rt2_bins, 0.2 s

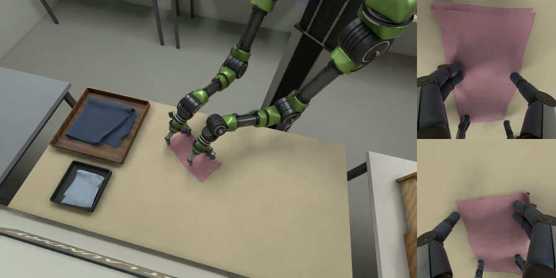R 673 -96 24, 11 0 -99, -99 0 -11, 94, tips 0 -57 145, 12 54 147, -12 55 147. L 650 58 23, 12 0 -99, 99 4 12, 84, tips 0 52 145, 12 -51 146, -12 -49 146. Base. Camera 891 401 1016, -30 -36 -88, -80 60 3

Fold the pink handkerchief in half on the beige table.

0 126 128 128 128 128 128 59 128 128 128 128 128 128 128 128 128 128 128 128 128 128 128 80 128 128 128 128 128 128 128 128 128 128 128 128
